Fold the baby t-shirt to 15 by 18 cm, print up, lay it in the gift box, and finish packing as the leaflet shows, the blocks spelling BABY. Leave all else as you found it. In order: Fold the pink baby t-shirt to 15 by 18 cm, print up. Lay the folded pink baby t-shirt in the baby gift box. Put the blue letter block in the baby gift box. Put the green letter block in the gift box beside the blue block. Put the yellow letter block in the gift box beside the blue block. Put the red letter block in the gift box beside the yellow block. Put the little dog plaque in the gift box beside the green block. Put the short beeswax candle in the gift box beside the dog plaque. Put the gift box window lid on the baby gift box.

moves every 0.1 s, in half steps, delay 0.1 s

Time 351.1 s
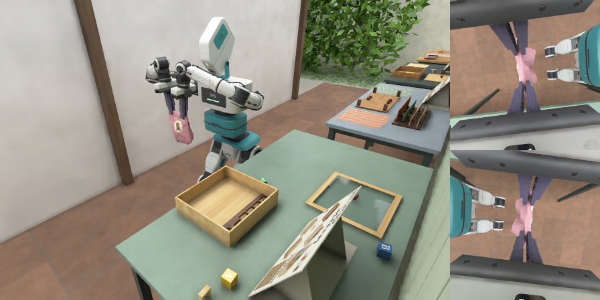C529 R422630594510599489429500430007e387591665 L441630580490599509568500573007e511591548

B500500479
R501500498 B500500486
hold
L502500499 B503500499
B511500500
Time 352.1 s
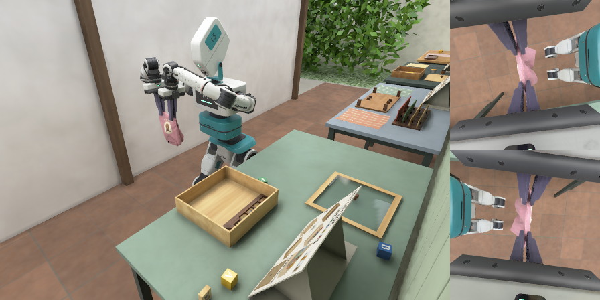C529 R407630585509599489426499433007e375591658 L426630571490599510571501570007e494591536

B555500500
B560500500
B563500500
B565500500
B567500500
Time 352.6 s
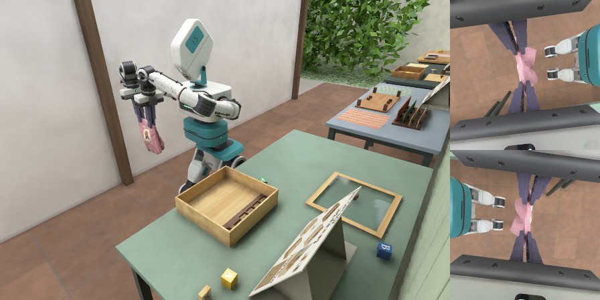C529 R380630559509599489426499433007e351591634 L399630544490599510571500570007e470591512

B568500500
B568500500
B566500500
B563500500
B558500500
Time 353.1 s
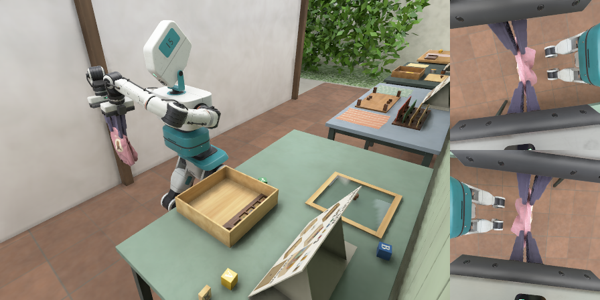C529 R356630535510599489426500433007e324591608 L375630521490599510571500570007e443591486

B554500500
R502500501500500500500 B548500500
R502500501 B542500500
B534500500
R501498502 B527500500
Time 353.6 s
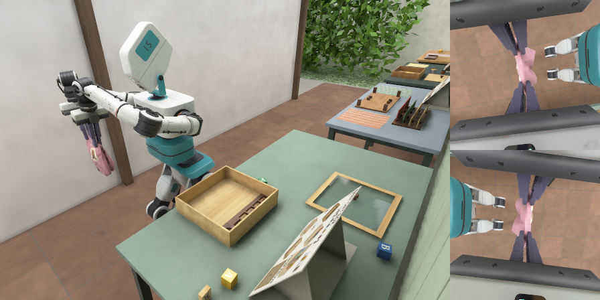C529 R338630517510599489426500433007e306591590 L356630503490599510571500570007e425591468

B519500500
B510500500
B503500501
B500500505
B501500512
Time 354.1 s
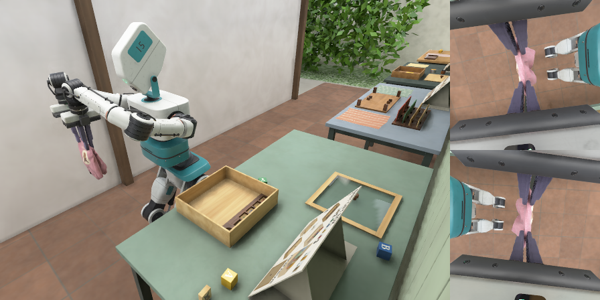C529 R335630513510599489427500432007e302591585 L353630499490599510571500571007e422591464

B503500519
B505500525
B505500531
R501500498 B506500537
B507500542
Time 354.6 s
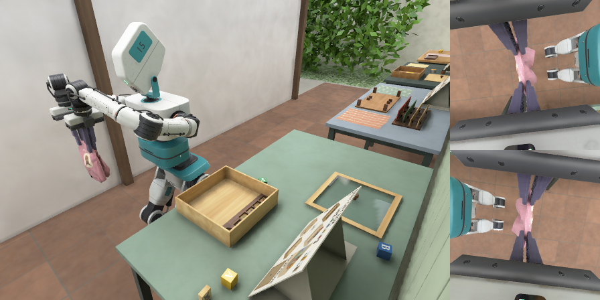C529 R341630503511599490434500425007e301591571 L361630491489599508563500578007e433591464

L501500498 B508500547
R500500500 B508500553
L502500499 B509501558
B510501562
R502500499500498500500 B510501566
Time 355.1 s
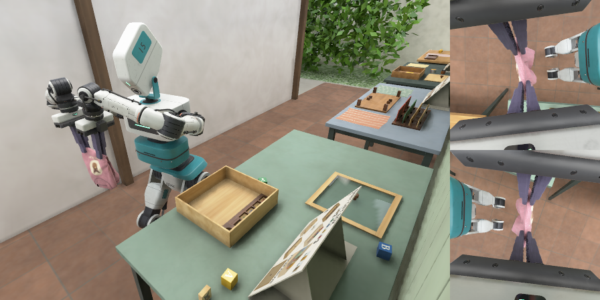C529 R356630484513599493451500413007e302591543 L378630476487599506545500589007e454591466

L500500500500498500500 B511500570
B511500573
B512501576
B512501578
B512501580
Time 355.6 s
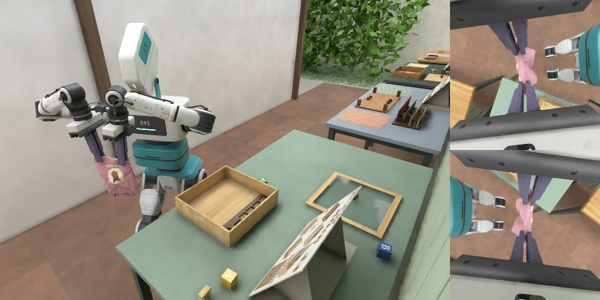C529 R383630465514599497479500402007e315591506 L406630464486599502517500599007e482591476

B513501581
B513501582
B513501582
B512501582
B512501581
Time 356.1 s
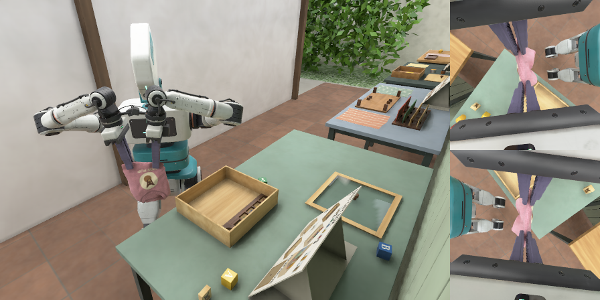C529 R417630454514599502511500401007e339591472 L439630461486599497485500599007e508591496

B512501580
B513501578
B512501576
B511501573
B511501570
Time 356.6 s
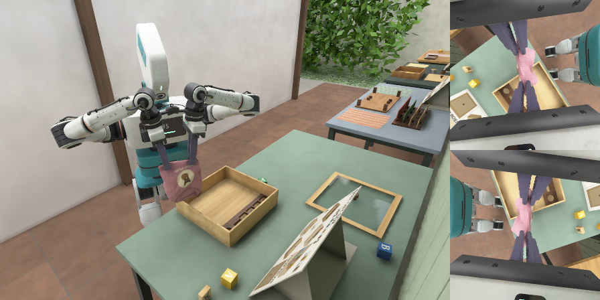C529 R454630455513599506543500410007e372591448 L473630468487599493454500589007e526591521

B510500566
B509500562
B509500557
B509501552
B508501547
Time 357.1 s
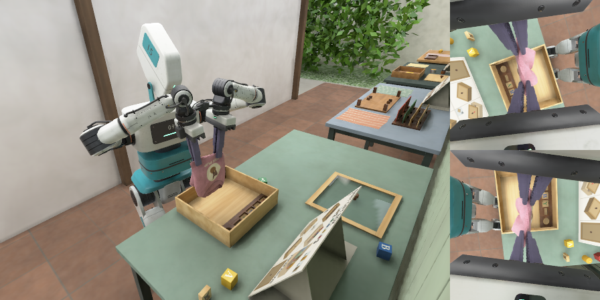C529 R476630461512599509560500420007e401591436 L492630478489599490437500577007e533591544

R498500499 B506500542
B505500537
B505500531
B504500524
R501500498 L499500498 B503500518
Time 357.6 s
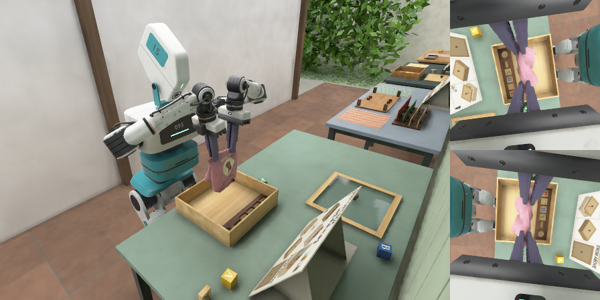C529 R490630468510599510571500429007e418591433 L504630487490599489427500568007e535591557

B502500511
R498500499 B501500505
hold
hold
hold
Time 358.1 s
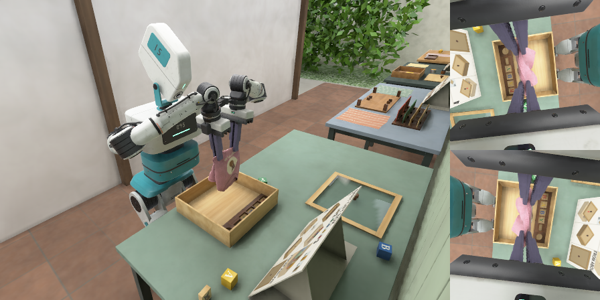C529 R492630469510599510572500431007e421591433 L505630488491599489425500566007e535591559

hold
hold
hold
hold
hold
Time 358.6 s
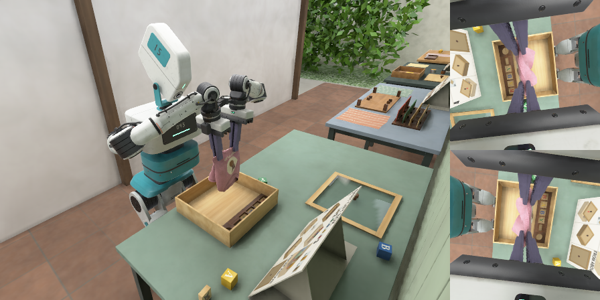C529 R492630469510599510572500431007e421591433 L505630488491599489425500566007e535591559

hold
hold
hold
hold
hold
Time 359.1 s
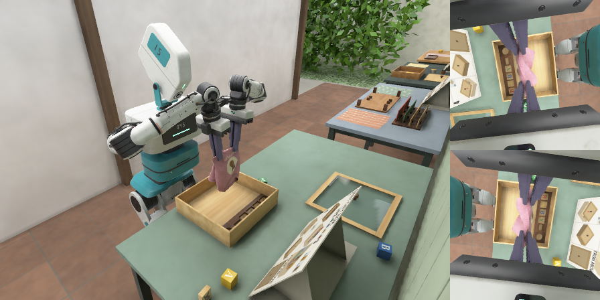C529 R492630469510599510572500431007e421591433 L505630488491599489425500566007e535591559

hold
hold
hold
hold
hold
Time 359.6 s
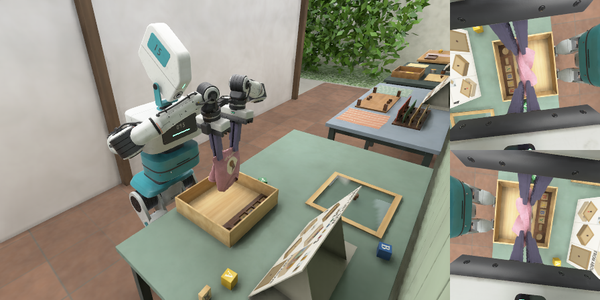C529 R492630469510599510572500431007e421591433 L505630488491599489425500566007e535591559

R508500492498500499500 L508500492498500499500
R519502484497500497500 L519502484497500497500
R531504475497500495500 L531502475497500495500
R540504467495500495500 L540500467495500495500
R542504466493500494500 L542500466495500495500
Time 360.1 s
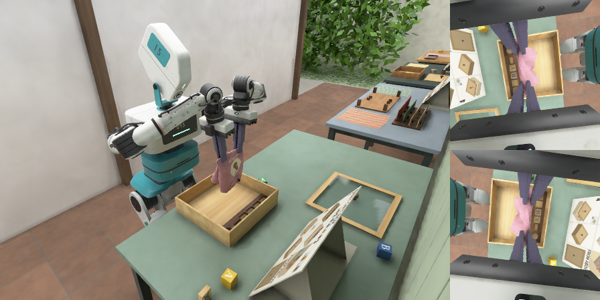C529 R498630464513599508572496431007e424591434 L511630483494599486426504567007e535592557

R542502468493500494500 L544502466493500494500
R542502466494500492500 L544504466494500492500
R544504466494500492500 L542504466494500492500
R544504466494500492500e515496512 L541502463493500494500e493496488
R542502466493502494500 L542500466493500494500
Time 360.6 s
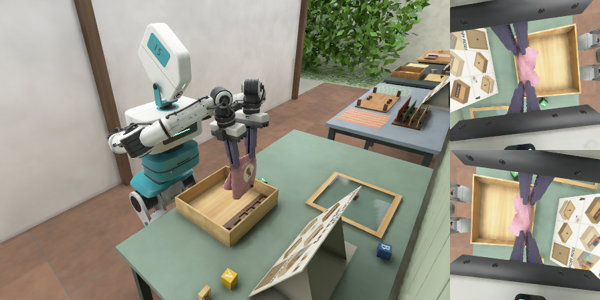C529 R510631454519598502571488431007e429592437 L523631473499598482426512567007e533593553

R542502466494502492500 L542498466494500492500
R543504464494500492500 L542502466494498492500
R542506466494500492500 L541504463494498492500
R542508468494500492500 L540506465493500494500
R539512469492500492500 L540512465494500492500
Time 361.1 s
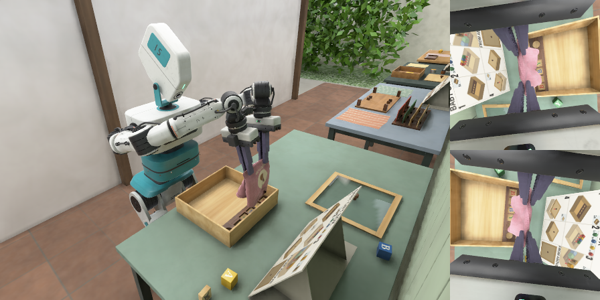C529 R522633445525597497570480431007e434593440 L535632464504597477427519566007e531593547

R539516471490500491500 L542518466492500490500
R537520469490500491500 L540520467490500491500
R536524466490500491500 L537522469490500491500
R533526470490500489500e503510497 L535526470490500489500e504510499
R528530472492500490500e500508494 L528532474492500490500
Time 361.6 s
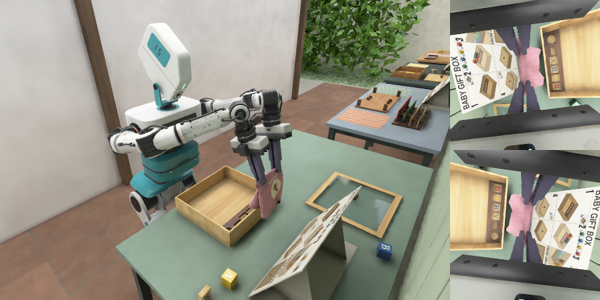C529 R532639436532594489568469434007e437596441 L546638454513594469430530564007e530597545

R520534480494500492500e499518489 L519536482493500494500
R513540489495500495500e497522487 L513544489495500497500
R505544497 L505546497495498495500
R495546503497500497500 L497546503
R487538511497500495500 L491542512497500497500
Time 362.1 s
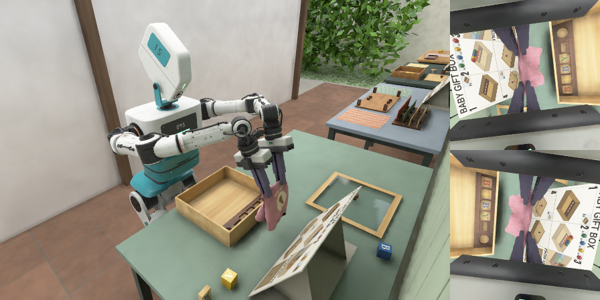C529 R535650433536592485566463435007e436602438 L549650452517592466431536562007e534603547

R481532518497500497500 L483534518497500497500
R473524524497500497500 L474524526497500497500
R467520529499500498500 L468518533497500497500
R463516531499500498500 L464516534
R462514533497500497500e473494484 L464514534499500498500e512496532
